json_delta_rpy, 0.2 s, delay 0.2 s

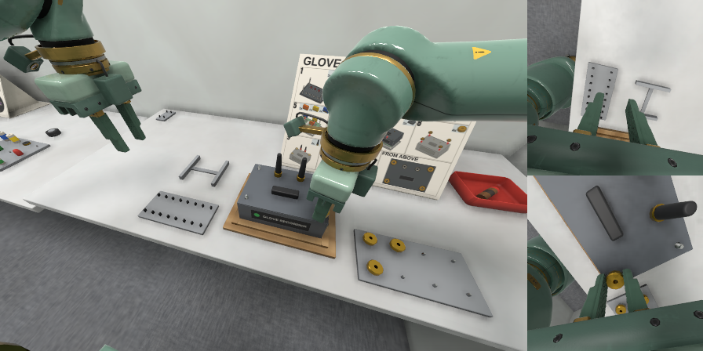R 444 -31 914, 0 0 -100, 96 -27 0, 23. L 449 352 992, 0 0 -100, 100 0 0, 32. Base. Camera 237 22 1183, 68 19 -70, 27 -96 0

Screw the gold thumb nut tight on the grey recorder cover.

{"right": {"position": {"x": 0.4, "y": 0.0, "z": -0.1}, "rotation": {"roll": 0.0, "pitch": 0.0, "yaw": -5.8}, "grip": 0.18}}
